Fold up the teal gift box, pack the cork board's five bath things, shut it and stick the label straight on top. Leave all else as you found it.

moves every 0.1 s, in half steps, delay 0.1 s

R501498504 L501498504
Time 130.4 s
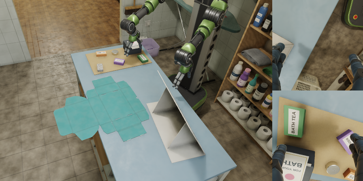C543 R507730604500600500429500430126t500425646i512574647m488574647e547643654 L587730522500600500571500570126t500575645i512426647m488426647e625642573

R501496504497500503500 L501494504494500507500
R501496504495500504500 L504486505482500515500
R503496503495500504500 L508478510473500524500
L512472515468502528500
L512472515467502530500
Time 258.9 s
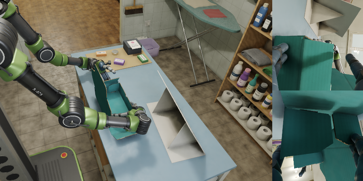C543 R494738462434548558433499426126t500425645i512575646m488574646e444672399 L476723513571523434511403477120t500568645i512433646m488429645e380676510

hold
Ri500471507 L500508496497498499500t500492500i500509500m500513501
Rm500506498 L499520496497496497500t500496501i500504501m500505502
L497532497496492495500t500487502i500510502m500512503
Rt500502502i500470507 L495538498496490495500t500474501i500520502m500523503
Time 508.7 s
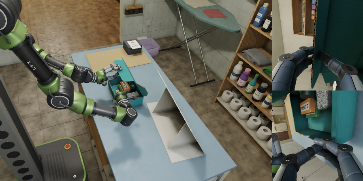C543 R485730479479561576524579443000t500501641i512501644m488501643e431660414 L486701508590481538517598508000t500507644i512492646m488492647e355665511

R490524497
hold
Ri500490494
hold
hold
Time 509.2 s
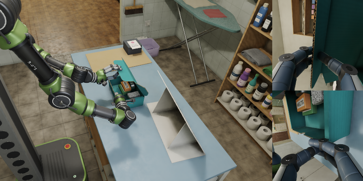C543 R484733478480561576524579443000t500502640i512491639m488500643e433660414 L486701508590481539517598507000t500507644i512492646m488492647e355665510

R500492504489506494500t500518488i500493496 Lt500495498i500507497m500510495
R501478508477512485500t500512493i500499499m500488494 Lt500498500i500502499m500503499
R517464504463514476500t500494502i500514505m500505501 L499498503495502515500t500501500i500499500m500499500
R538454498452514470500t500476505i500527506m500520503 L496494501486504536500t500502500i500498500m500498500
R553470492445512464500t500483505i500520506m500513503 L494486502476506554500t500504500i500497500m500497500
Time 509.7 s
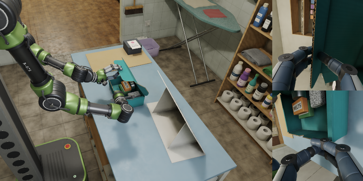C543 R485731479489573567527567431000t500501640i512496641m488503644e422663413 L486701508591485539514599506001t500508645i512490647m488490648e355665511

R554502494443510460500t500476505i500522505m500518502 L495478498469506568500t500505500i500497499m500497499
R545538500449508464500t500488503i500515504m500505501 L496474495468506571500t500512501i500489500m500489499
R534566506459504471500t500487501i500515501m500511500 L499472492469504570500i500491500
R523566508472502483500t500504500i500497500m500496500 L500478494476502554500m500493500
R511544506484500491500t500504500i500496500 L500486496485502534500t500504500m500497500
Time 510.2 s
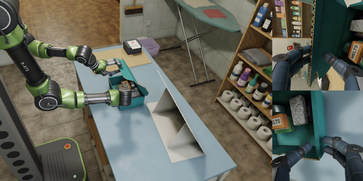C543 R496736478512592537534531411026t500477645i512520646m488521647e417664414 L485698508587535534467594488022t500519645i512480647m488480647e357665510

R503518503t500505500i500495500m500495500 L499494498493500516500
Rt500505500i500496500m500495500
Rt500504500i500496500m500495500
Rt500505500
Rt500499500i500496500m500495500
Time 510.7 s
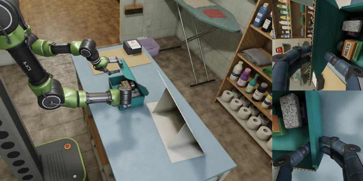C543 R497740478514594532535526410012t500485645i512513646m488513647e419663415 L485697508583546532458589484026t500522645i512479647m488479647e362665509

Rt500499500i500496500m500495500
Ri500496500m500499500
Ri500495500m500501500
Rt500501500i500499500m500498500
Rt500510496i500494497m500491496
Rt500519491i500487493m500484493
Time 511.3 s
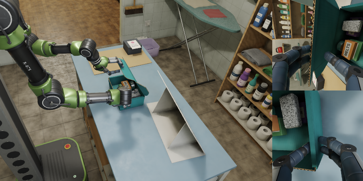C543 R497740478514594532535526410010t500484646i512509647m488511647e419663415 L486698508583545532458589484026t500522645i512479647m488479647e362665509

Rt500525487i500482490m500480490
hold
Rt500522488
Ri500483492
hold
R497496499 L496498500
R496494500 L493496498
R494494500 L491496499
hold
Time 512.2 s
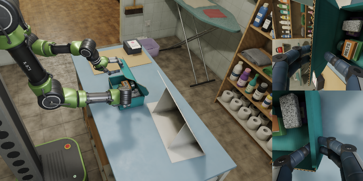C543 R497740478514594532535525410005t500487644i512508646m488509646e419663415 L485697508583545532458589484026t500522645i512479647m488479647e362665509

R496496500
L497498499
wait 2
L503496501t500495500i500505500m500505500
L505492502
Li500505500m500505500
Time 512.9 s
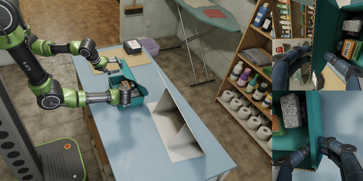C543 R496739478514594532535525410005t500487644i512508646m488509646e418663415 L485697508583545532458589484025t500521645i512479647m488479647e361665509

R497498499 L503494501501500502500t500495500i500505500m500506500
R490498495 L506486504497500510500t500495500i500505500m500506500
R479498491 L511476506494500517500i500505500m500506500
R466498483 L521466509491500521500t500495500i500506500m500506500
R456498481 L525466509492500518500t500495500i500506500m500506500
